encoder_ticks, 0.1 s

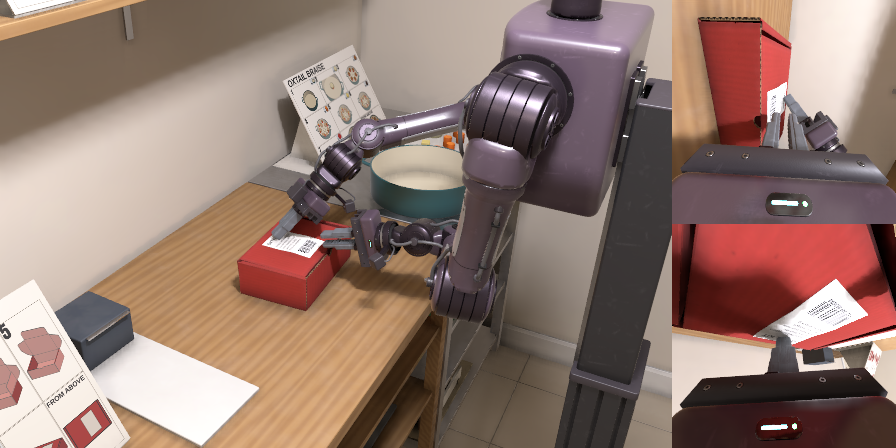R joints 38 30 -59 76 -33 -16 47, 603 -36 95, 46 54 -70, -76 65 0, 0. L joints 7 0 -73 74 72 -18 -74, 480 -37 113, 96 8 -26, 26 2 97, 11. Torso joints 908. Base. Camera -135 1123 885, 40 -78 -49, -88 -47 2
2484,2391,1381,2918,1675,1868,2583,0,2127,2049,1218,2893,2868,1849,1200,11,908,0,0,2048

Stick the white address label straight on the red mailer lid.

2485,2389,1380,2912,1672,1867,2583,0,2051,2125,1261,3055,2856,1852,1122,50,908,0,0,2048
